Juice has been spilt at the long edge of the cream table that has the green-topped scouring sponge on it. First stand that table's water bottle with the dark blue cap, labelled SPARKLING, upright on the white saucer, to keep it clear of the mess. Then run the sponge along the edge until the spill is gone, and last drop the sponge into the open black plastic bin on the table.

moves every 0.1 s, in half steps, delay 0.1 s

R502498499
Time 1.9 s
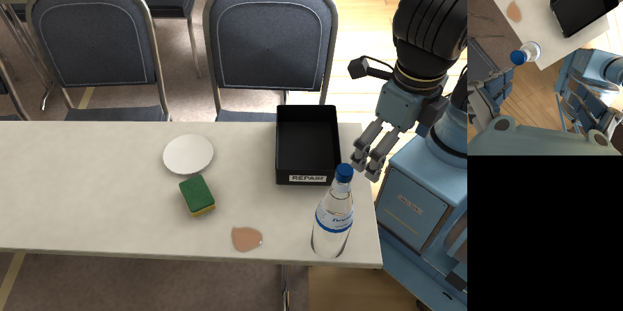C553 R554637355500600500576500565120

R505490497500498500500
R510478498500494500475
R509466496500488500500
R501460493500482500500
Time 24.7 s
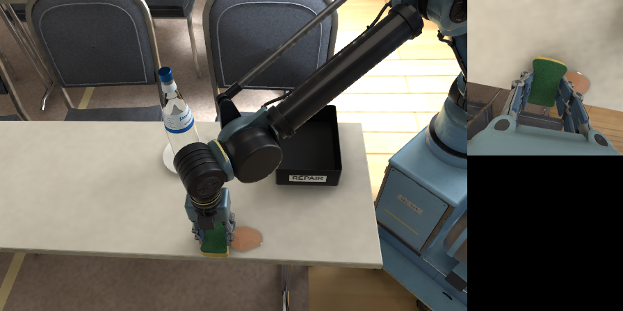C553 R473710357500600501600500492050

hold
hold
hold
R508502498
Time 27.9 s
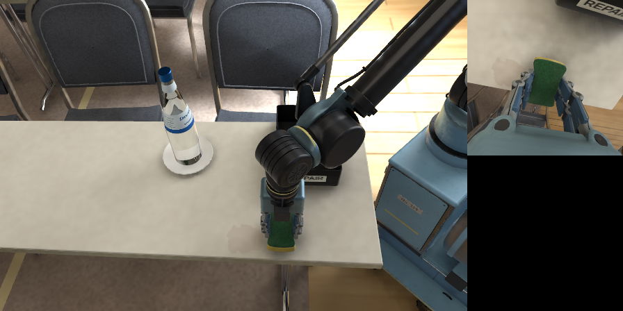C553 R511704360500600500600500492049

R528418573
R534428586
R538440595
R542460602
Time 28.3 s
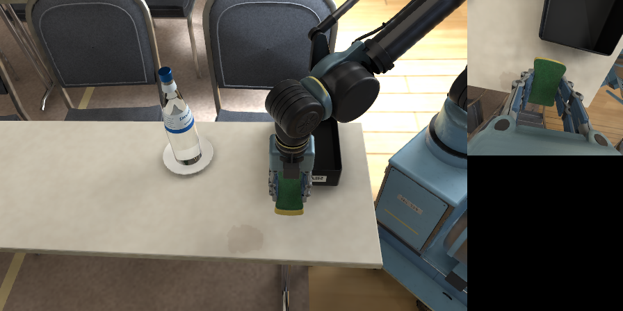C553 R518687377500600499600500492049

R542478606
R543496608
R542510606
R538530593
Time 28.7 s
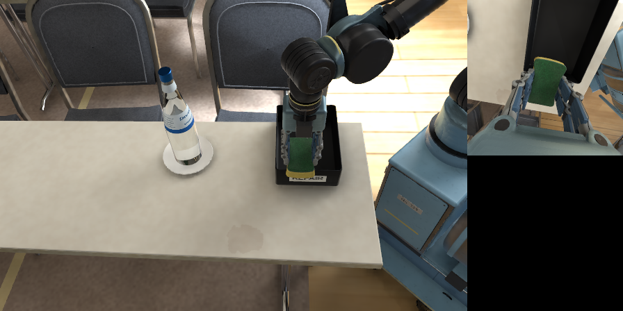C553 R526686399500600499600500492049

R529548575
R520562552
R515568535
R510560522
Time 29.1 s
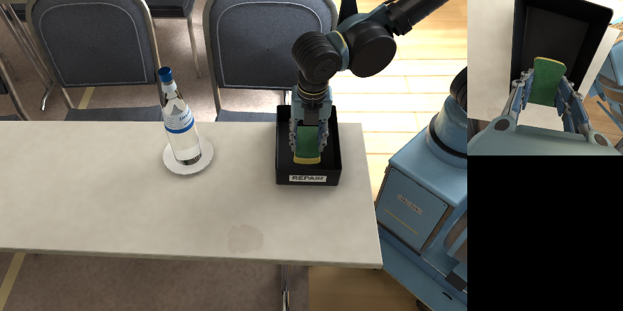C553 R530697411500600500600500492049

R506544513
R503522505
hold
hold
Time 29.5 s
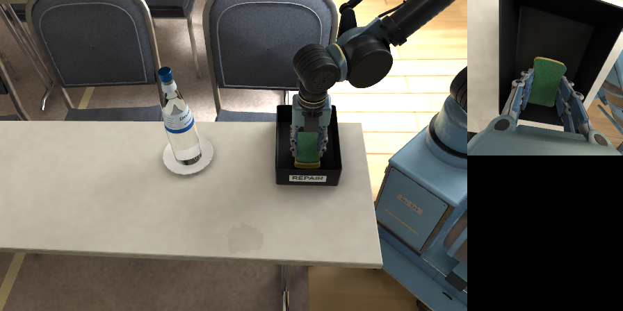C553 R531703413500600500600500492049

hold
hold
hold
hold
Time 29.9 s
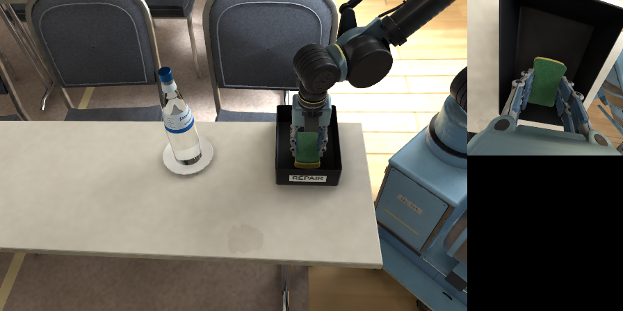C553 R531703413500600500600500492049

R499500498
hold
hold
hold
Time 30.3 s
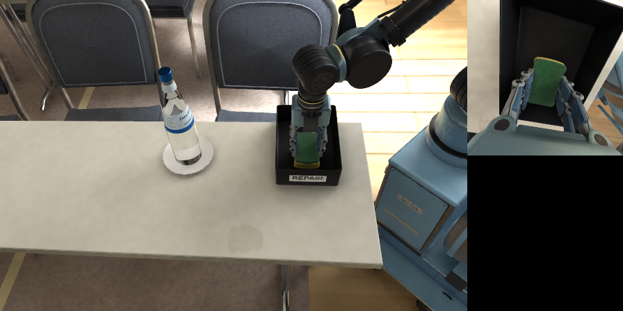C553 R531704413500600500600500492049

R502498499500500500527
hold
hold
hold
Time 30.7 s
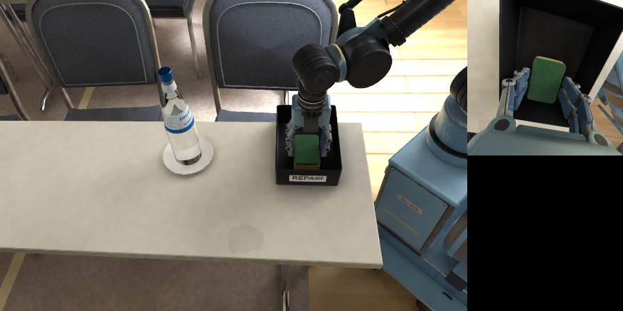C553 R531704413500600500600500492076

R501496497
R501484497
R501468497
R502446499
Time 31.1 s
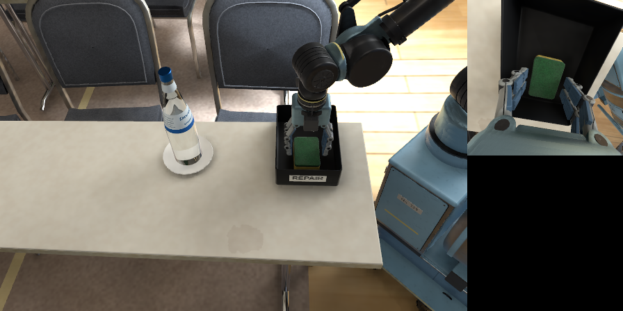C553 R531702413500600500600500492076

R504428498
R508410498
R510402498
R514408498
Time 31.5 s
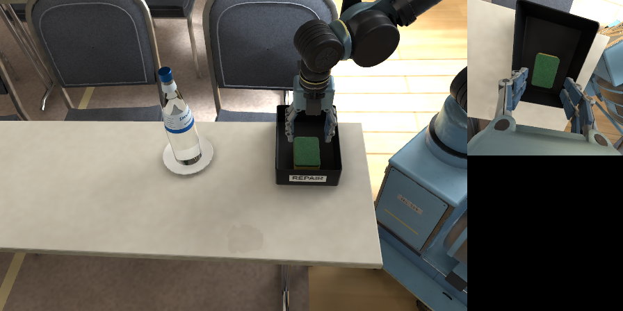C553 R532684413500600500600500492076

R518420496
R516442497
R512460497
R507480497
